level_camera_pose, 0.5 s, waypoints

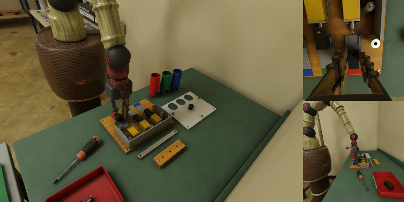R -90 533 517, -1 100 0, -76 0 -65, 23. Base. Camera 581, 6 64 76, 100 -9 0
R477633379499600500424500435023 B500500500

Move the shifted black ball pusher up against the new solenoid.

R482627374499600500424500435019
